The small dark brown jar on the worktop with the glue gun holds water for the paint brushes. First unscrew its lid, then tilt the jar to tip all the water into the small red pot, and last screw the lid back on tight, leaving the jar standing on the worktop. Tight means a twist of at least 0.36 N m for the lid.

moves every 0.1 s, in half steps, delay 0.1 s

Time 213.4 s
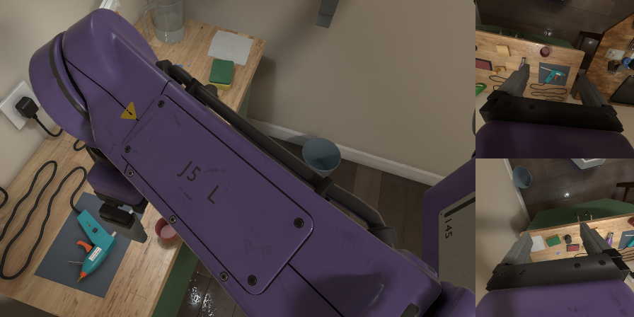C559 R557594395500600500468500405094e635571396 L484594291500600500468500405094e543536231

hold
R487510501500496500500 L501506506503496497500
R467524503500492500495e477500503 L505514515508490490500
R437546507500484500500e454494502 L508528530515480479500
R407566513500476500500e434490500 L509540543521472470500
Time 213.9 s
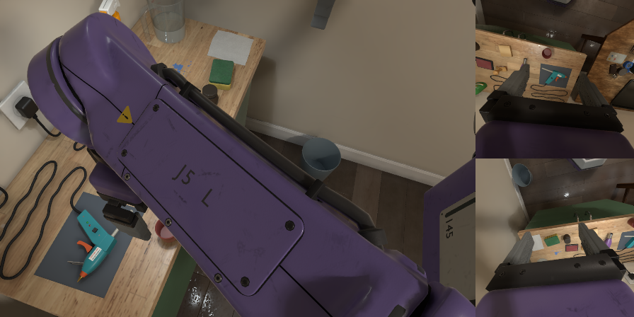C559 R554596395500600500471500404089e633571397 L485596292504600503472504404094e542536231

R388580515500472500497 L509546553524466462500
R381584513500470502494 L509548555525462460500
R381586513500470502500 L511546555527462461500
R383586514501468504497 L513544556527462461500
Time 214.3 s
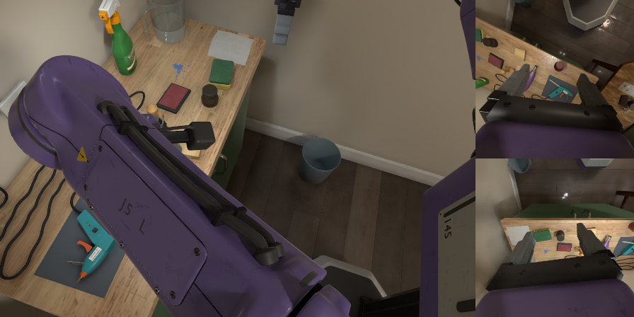C559 R537608398501600500486500401083e619568396 L487603301522596518492520402094e535544232

R384586514501468504500 L512542558527464461500
R387588512501468504497 L508544557527464461500
R391596513502470502500 L506544557527462461500
R399606513502470502500 L506544557527462461500
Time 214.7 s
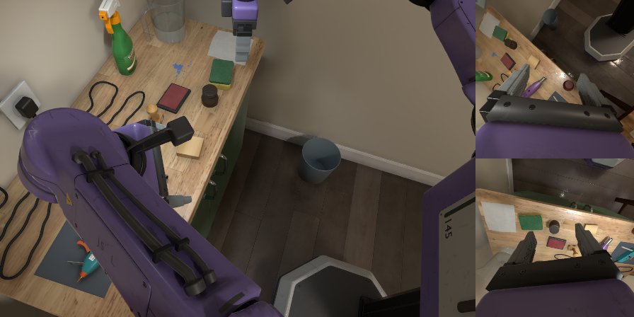C559 R513626401501600500508499400077e599570392 L489612312539582543526535410094e528552232

R418612509502472502500 L506542557526462463500
R439616507502474502500 L506542557526462463500
R464604507502480502500 L506540559528462463500
R481582504501490504503 L506540557529462461500
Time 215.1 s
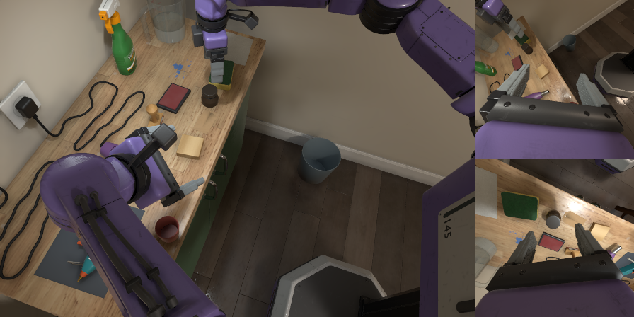C559 R499647402501600500526499403077e581580384 L490620323544563565555538426094e523560230

R493550503 L502540556527462461500
R498522500502500502495 L503540554526462463500
R500506500 L501540553526462463500
L501540553526462463500
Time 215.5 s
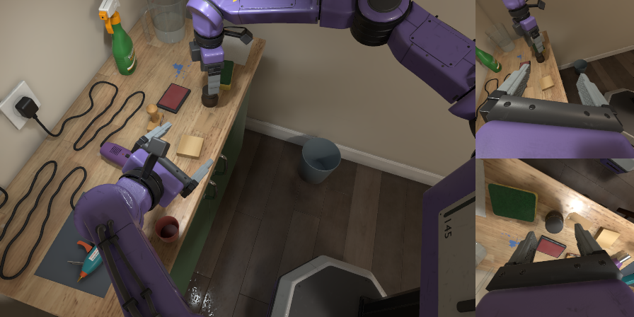C559 R498656403500600500528500404075e578586382 L490627334538540583579532448094e518570228

L499540553527462461500
L497540553529462461500
L497542551526464463500
L496540546526464465500
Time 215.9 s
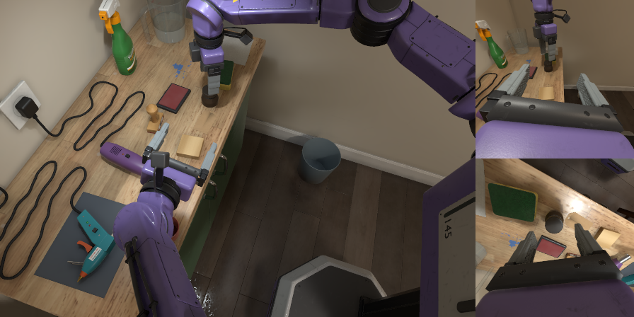C559 R498656402500600500528500404075e578586382 L490634342526519595593519470094e515584227

L498532538520470472500
L498524528515476479500
L498514518509486486500
L500508508506492493500
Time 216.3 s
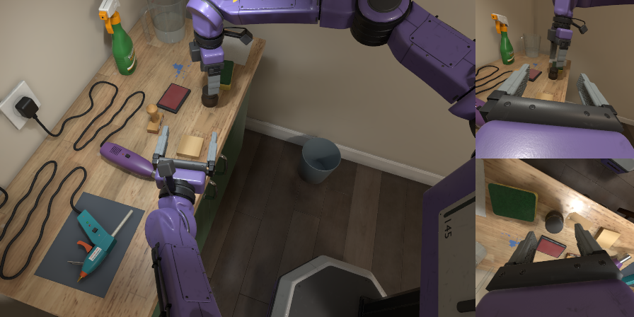C559 R498656403500600500528500404075e578586382 L489641350508502600600502492094e515599228

hold
hold
hold
R500514500500500500496
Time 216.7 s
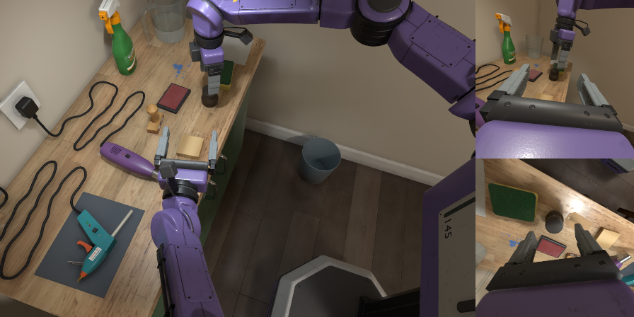C559 R498656403500600500528500404075e578586382 L489641351506500600600500494094e516602228

R500528500500500500490
R502544500
R502548502500500500497
R502542502
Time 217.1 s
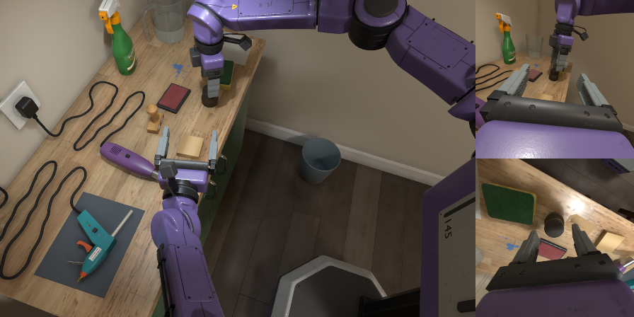C559 R498661403500600500528500404062e577588382 L489641351506500600600500494094e516602228

R500530500
R500516500
hold
hold
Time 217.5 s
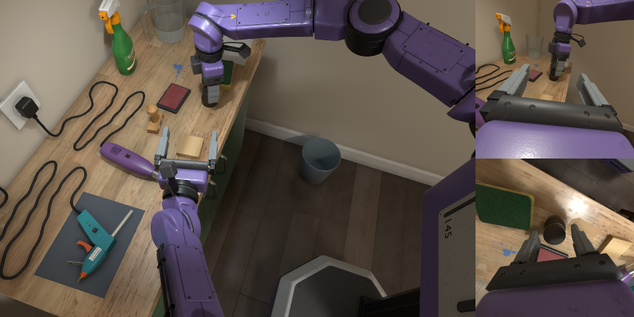C559 R498667403500600500528500404062e577591381 L489641351506500600600500494094e516602228

R500500500500500500460
R500500500500500500460
R500500498500500500460
R500500498500500500490
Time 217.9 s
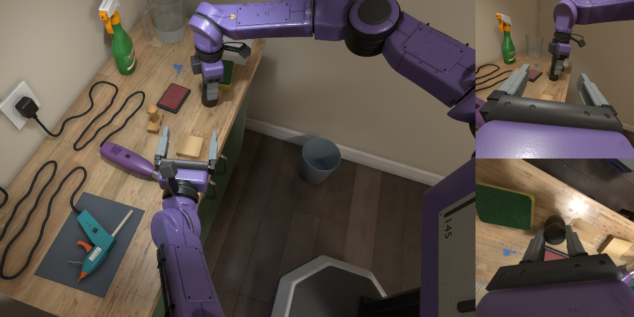C559 R498667403500600500528500404041e576591381 L489641351506500600600500494094e516602228

R500500500500500500490
R500500500500500500490
hold
hold
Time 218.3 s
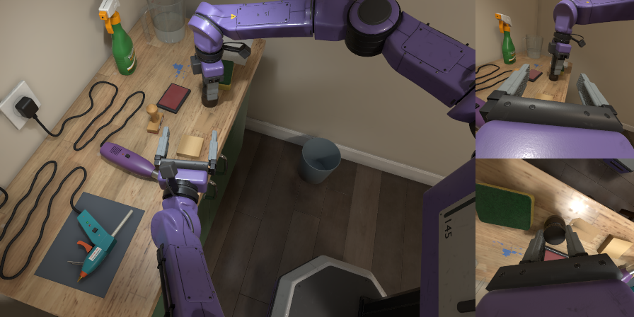C559 R498667403500600500528500404040e576591381 L489641351506500600600500494094e516602228

hold
hold
R500478500
R500454500
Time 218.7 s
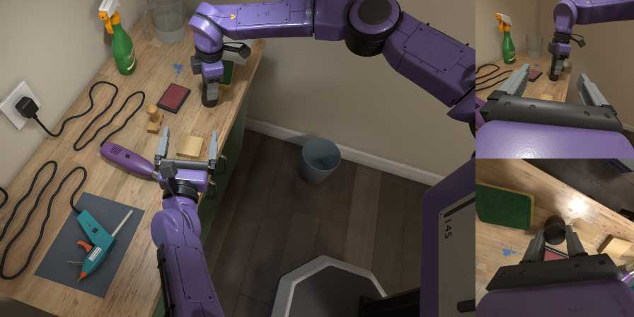C559 R498667403500600500528500404040e576591381 L489641351506500600600500494094e516602228

R500420498 L500498500
R501400494
R496388481
R493392464
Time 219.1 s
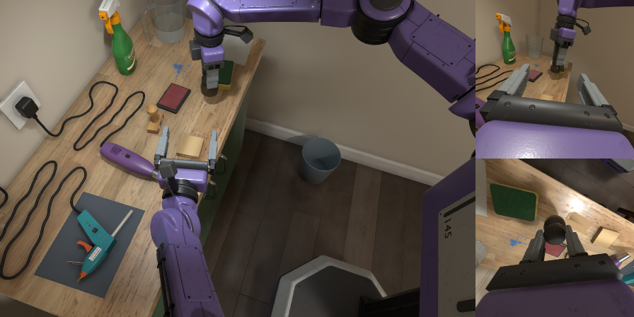C559 R498652402500600501528501404040e578585383 L489641351506500600600500494094e516602228

R489408438
R485426417
R481452400
R478472391
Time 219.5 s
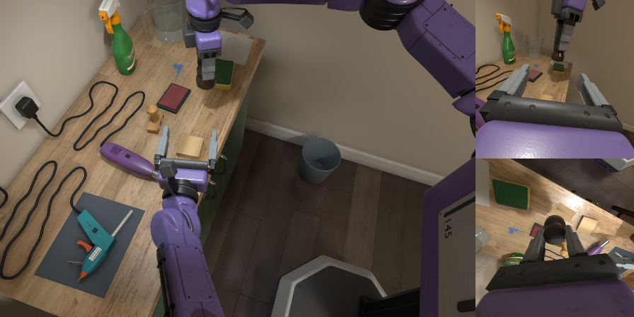C559 R495636391500600501528501404040e579576381 L489641351506500600600500494094e516602228

R478488391
R479496397
R483498419
R490500443 L500500502
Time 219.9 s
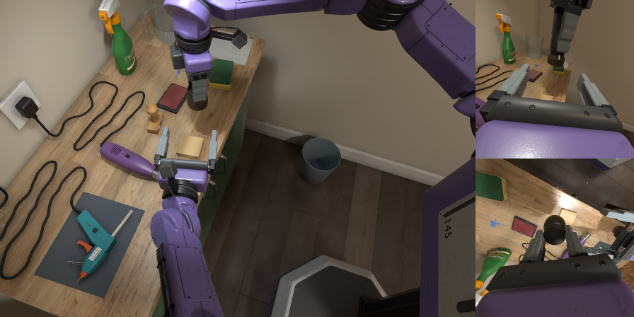C559 R492634373500600501528501404040e576573377 L489641351506500600600500494094e516602228

R495500468 L501500515
R499500487 L503500531500500500493
L505498554
L506498569500500500490
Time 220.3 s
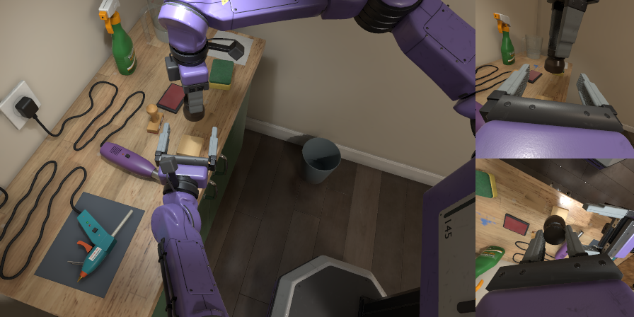C559 R490634366500600501528501404040e574573375 L489641354506500600600500494087e517602231

L504500575
L505500571
L504500556
L504498540
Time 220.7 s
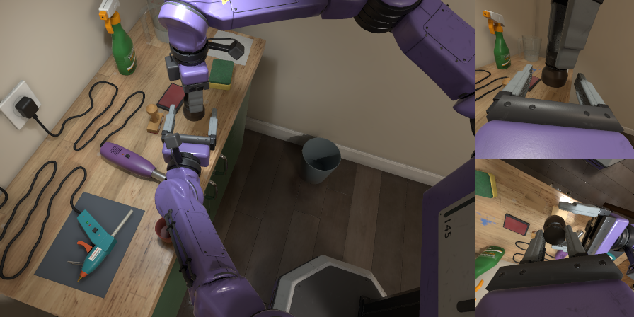C559 R490634366500600500528500404040e574573375 L490641367507500600600500493084e523605244

L502500521
L498498508500498502503
hold
L500498500500500500495
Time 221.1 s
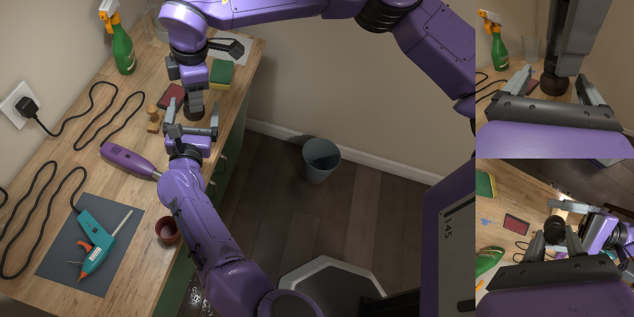C559 R490634366500600500528500404040e574573375 L491641371506500600600500494087e527607251

hold
hold
hold
hold
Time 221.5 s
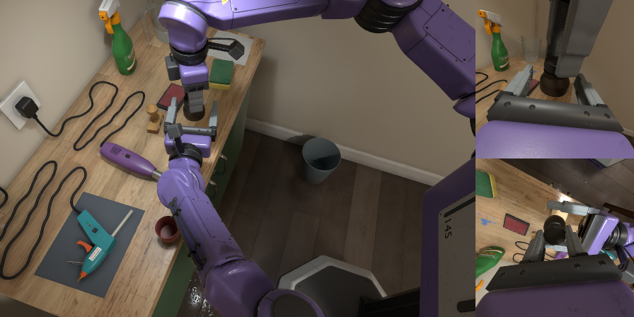C559 R490634366500600500528500404040e574573375 L491641371507500600600500493082e527607251

L500500500500500500460
L500500500500500500460
L500500500500500500460
L500498500500500500490
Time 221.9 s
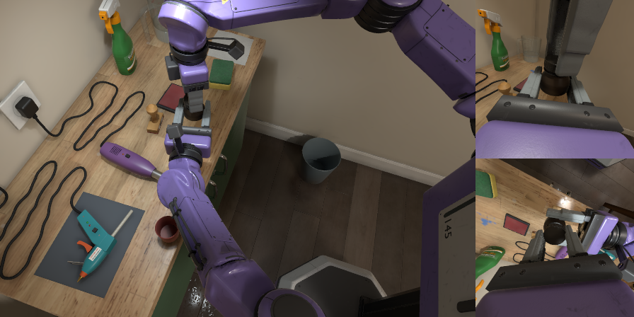C559 R490634366500600501528501404040e574573375 L491641371507500600600500493049e527607251

R500500498500490500500 L500498500500500500490
R500500498500470500500 L500498500500500500490
R500500498500442500500
R503500497498414500500
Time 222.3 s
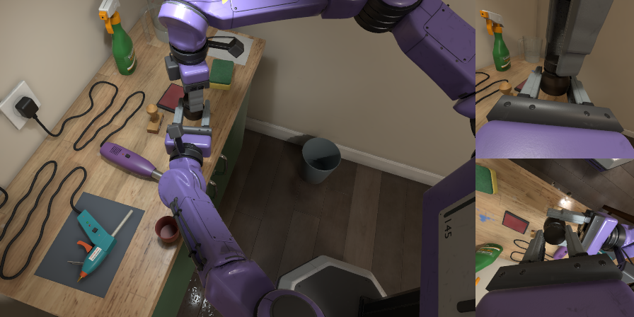C559 R490634366500600501536501407040e574573375 L490641372505500600600500495049e527607251

R503500497498392500500
R503500497500378500500
R500500498500370500500
R500500498500370498500
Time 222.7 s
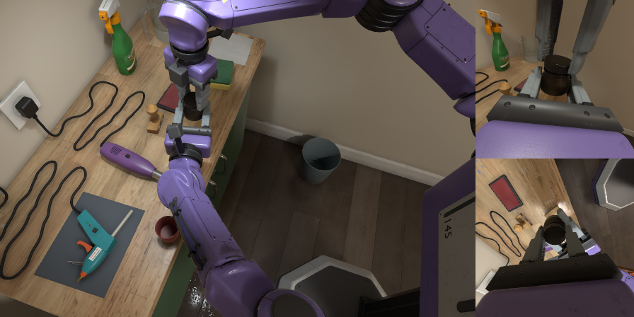C559 R490634366499600500587501450040e574572375 L490641371506500600600500494049e527607251

R500500498500370500500
R500500498500372500500
R502500498500372500500
R502500498500372500500
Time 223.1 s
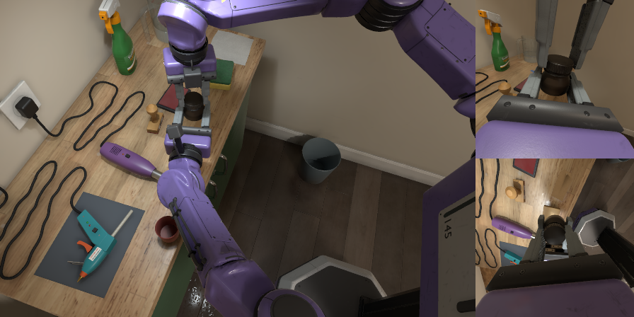C559 R490633366500600500595500530040e573572375 L490641371507500600600500493049e527608251

R502500498500372500500
R500500498500372500500
R500500498500372500500
R500500498500372500500
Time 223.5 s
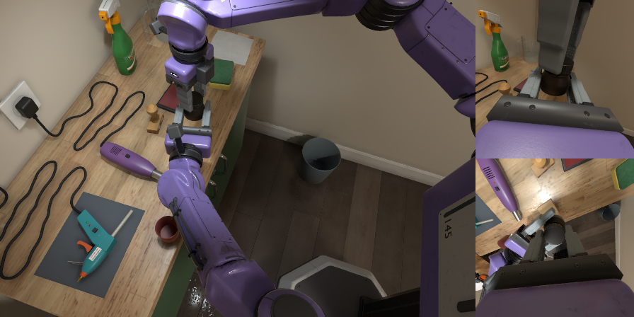C559 R490633366500600500544500590040e573571374 L491641371507500600600501493049e527608251

R502500498500372500500
R502500500500372500500
R502500500500370500500
R500500500498370500500
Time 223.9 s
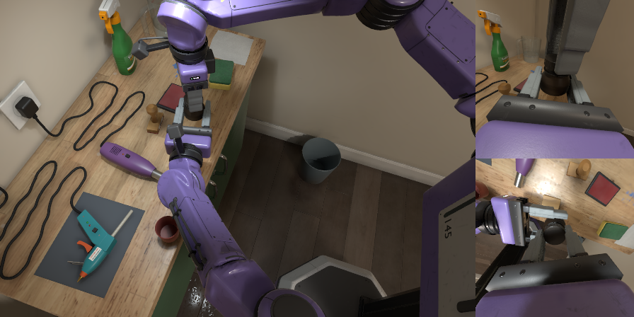C559 R490633366501600500464500593040e573570374 L491641371507500600600501493049e527608251

R500500498500372500500
R500500498500372500500
R500500498500378502500
R500500500498390500500
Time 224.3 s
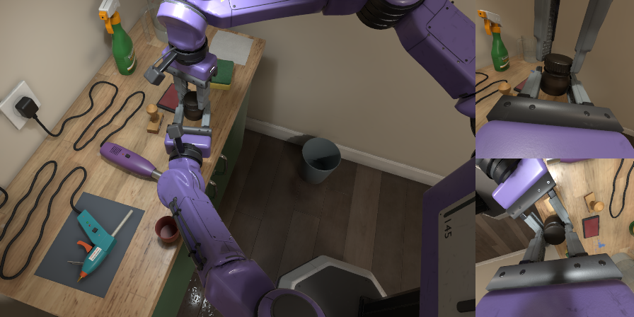C559 R490633366500600501407500538040e573570374 L491641371507500600600501493049e527607251

R502500500498418500500
R502500500500456500500
hold
R500500498
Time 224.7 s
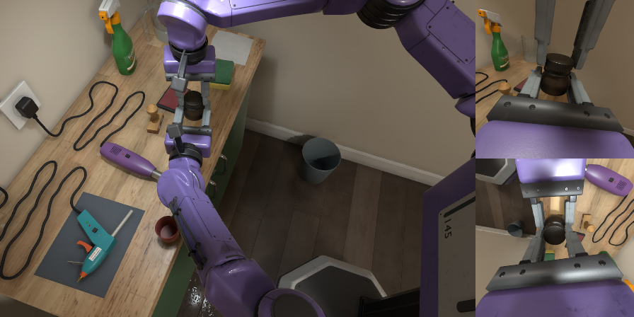C559 R490633366500600501400500493040e573570374 L491641371507501600600501493049e527607251

hold
hold
R500500500498464500500
R500500500498432500500
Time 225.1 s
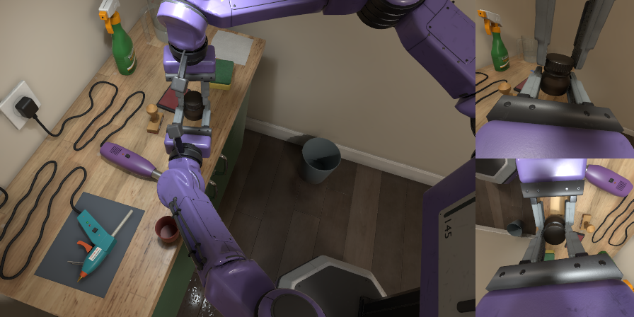C559 R490633366500600501400500492040e573570373 L491641371507500600600500493049e527607251

R502498500500418500500
R502496498500430502500
R502492500500456500500
R500490500500480500500
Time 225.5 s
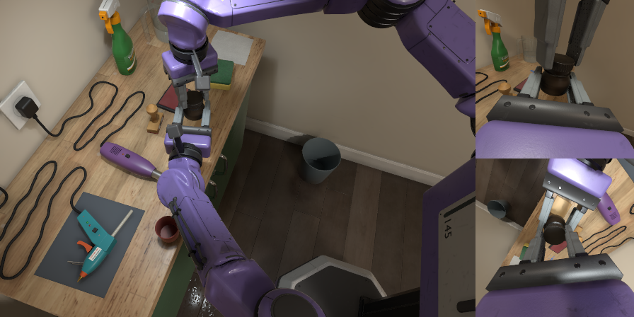C559 R490633366500600500415500448040e574569374 L491641371507500600600500493049e527607251

R500488500
R500488498
R500492498500500500500
hold
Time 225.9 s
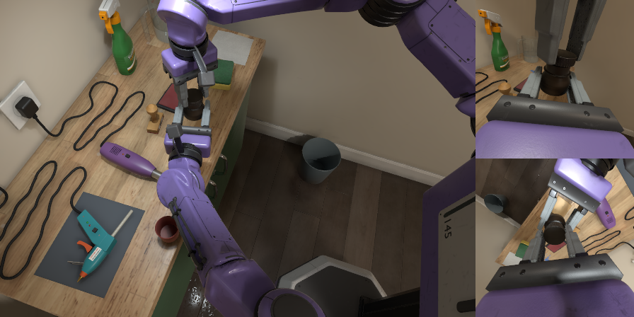C559 R490631366500600500417500444040e574569374 L490641371507500600600500493049e527607251

hold
R500490500 L499500487498502502500
R502482502 L494500472496504501500
R504482519 L489500446493510503500
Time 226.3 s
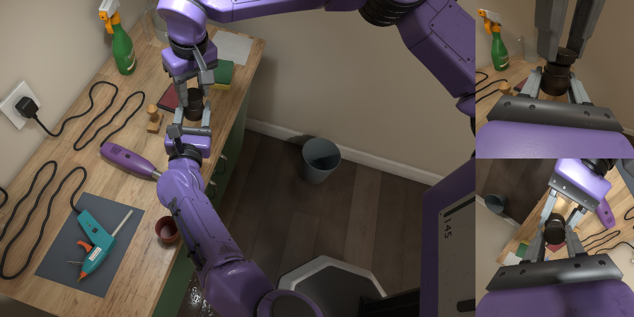C559 R490630366500600500417500444040e574568373 L490641370507501600600500493049e527607250

R507492532 L485500427489514504500
R506498530 L479504408487518505500
R502500517 L476504395482522506500
R501500504 L474506384482524506500
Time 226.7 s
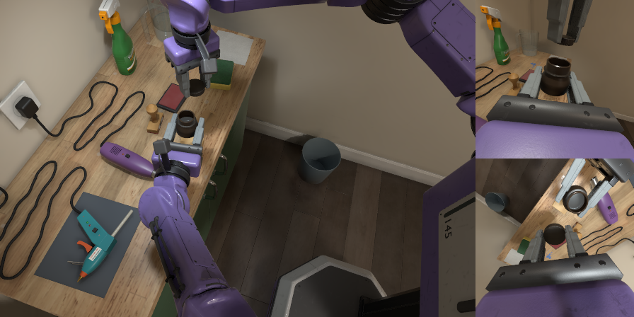C559 R491628370500600500417500444040e575568374 L488641359514507599599502486049e520601241

L473504380480524506500
L473506378480524506500
L475506380480524506500
L475512380480526506500
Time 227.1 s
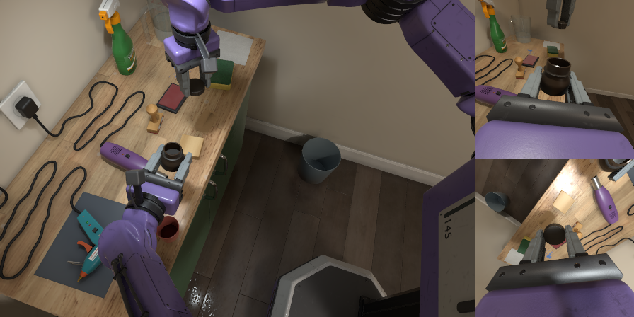C559 R491628371500600500417500444040e575568374 L482643335528520594596503471049e515592229

L474520382481524504500
L472534383480524506500
L475548390482524506500
L478558401482522506500
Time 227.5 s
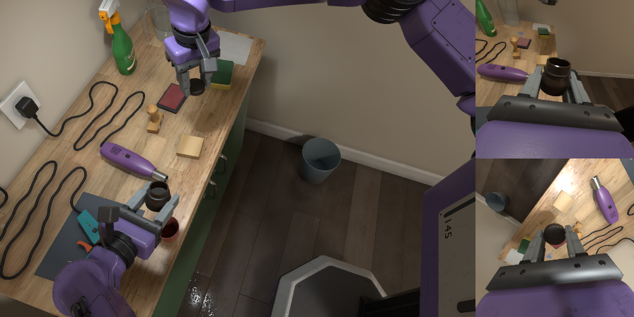C559 R491628371500600500417500444040e575568375 L477647314540532586590503457049e514590221

L483562419485520505500
L488554440487516503500
L494542460489512502500
L498524479
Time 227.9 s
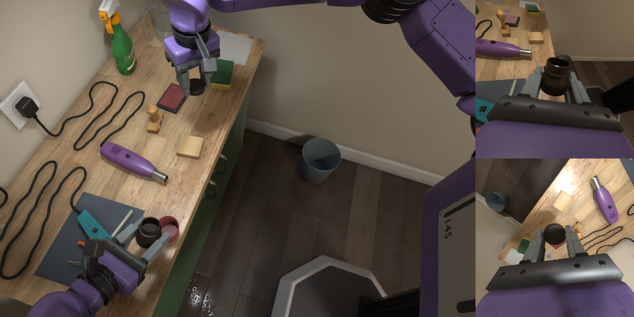C559 R491628371500600500417500444040e575568375 L474657300549541577584501446049e514598221

L500512492
hold
hold
hold
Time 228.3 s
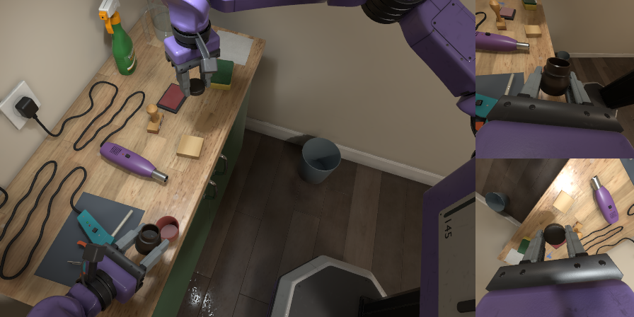C559 R491628371500600500417500444040e575568374 L474659298550542575583500445049e515601223

hold
Le499508494
Le499516487
Le499520484
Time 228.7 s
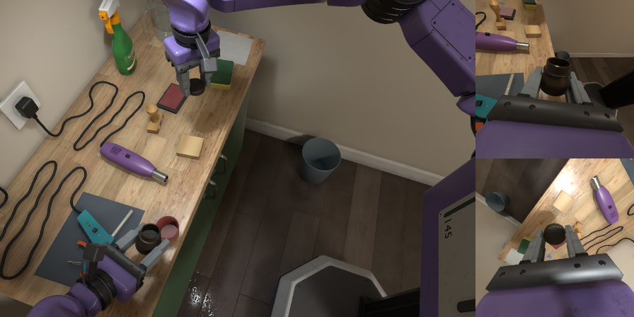C559 R491628371500600500417500444040e575568374 L474659298550542575583500445049e515601223

Le499520484
Le501520484
Le501522488
Le503524488
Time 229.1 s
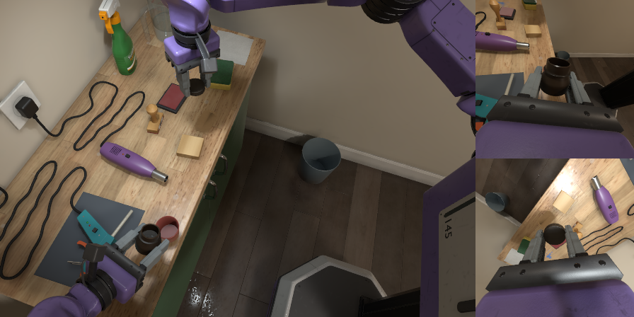C559 R491628371500600500417500444040e575568375 L474659298550542575583500445049e515605220

Le504524489
L500502498495500505500
L498512498483500513500e496494483
L498518498471502520500
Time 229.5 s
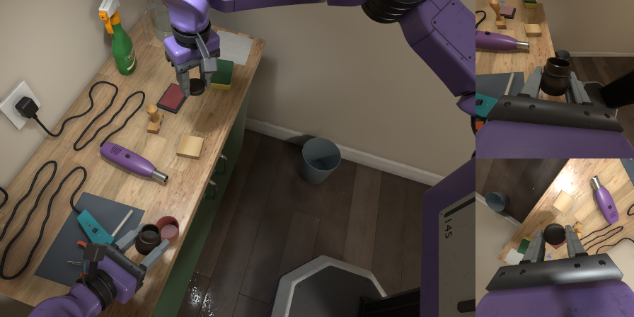C559 R491628371500600500417500444040e575568375 L474660298550545575583500445049e515608217

L498518498460500526500
L498514498454500531500
L497512493450500532500
L494510490450500534500
